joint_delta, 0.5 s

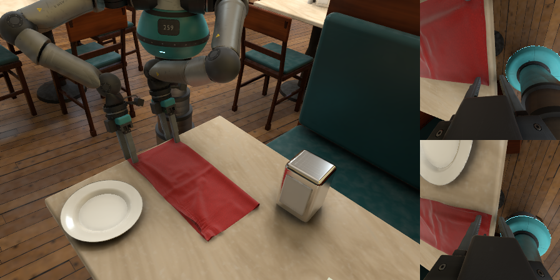R joints 74 49 -120 125 -144 50 -38, 314 -92 760, 26 25 -93, -65 -67 -36, 40. L joints 73 3 -125 122 54 -91 87, 202 20 760, 24 24 -94, -66 -68 -34, 43. Torso joints 233. Camera 1052 160 1429, -79 -1 -62, -5 100 5

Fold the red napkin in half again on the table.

R501510495507502500493480 L495493506502502497508476
